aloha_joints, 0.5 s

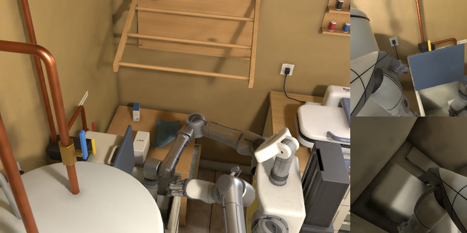R joints 66 48 -70 114 81 -70 -12, 562 -106 100, 0 -34 -94, 2 94 -34, 78, tips 13 13 133, 26 108 136, 7 108 136, -11 108 131. L joints 110 96 -48 135 -83 76 -92, 388 167 555, 34 -40 -85, -94 -12 -32, 104, tips 9 10 133, 25 -112 135, 6 -113 135, -11 -113 131. Torso joints 448. Camera 329 1040 1595, 10 -77 -63, -99 -16 4
[1.927, 1.680, -0.833, 2.352, -1.445, 1.333, -1.607, 1.00, 0.009, 0.010, 0.133, 0.025, -0.112, 0.135, 0.006, -0.113, 0.135, -0.011, -0.113, 0.131, 1.159, 0.844, -1.230, 1.983, 1.410, -1.228, -0.211, 0.76, 0.013, 0.013, 0.133, 0.026, 0.108, 0.136, 0.007, 0.108, 0.136, -0.011, 0.108, 0.131, 0.448]

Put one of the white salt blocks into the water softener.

[1.929, 1.680, -0.831, 2.347, -1.442, 1.335, -1.611, 1.00, 0.009, 0.010, 0.133, 0.025, -0.112, 0.135, 0.006, -0.113, 0.135, -0.011, -0.113, 0.131, 1.221, 0.861, -1.204, 2.004, 1.491, -1.255, -0.192, 0.98, 0.009, -0.009, 0.133, 0.025, 0.113, 0.134, 0.007, 0.112, 0.136, -0.011, 0.113, 0.131, 0.447]
